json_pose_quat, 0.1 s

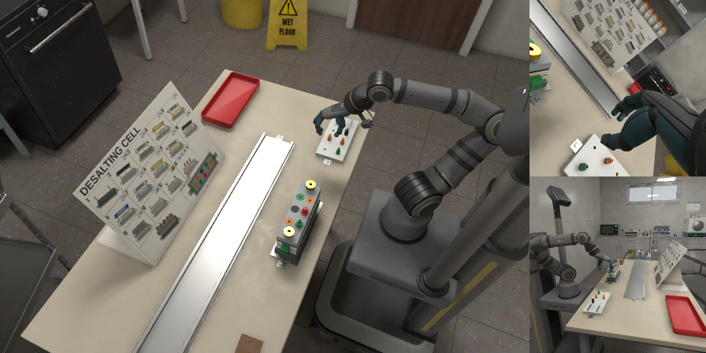R 350 -72 142, 0 1 -100, 99 12 0, 34, tips 13 16 104, 20 62 105, 5 62 105. Base. Camera 189 754 1033, 24 -54 -80, -92 -40 0
{"arm": {"position": [0.350, -0.072, 0.142], "rotation": [0.002, -0.663, -0.749, -0.005], "gripper": 0.034, "thumb": [0.013, 0.016, 0.104], "index": [0.020, 0.062, 0.105], "middle": [0.005, 0.062, 0.105]}, "base": [0.000, 0.000, 0.000]}

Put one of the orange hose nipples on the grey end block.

{"arm": {"position": [0.355, -0.131, 0.125], "rotation": [-0.001, -0.669, -0.743, -0.001]}}
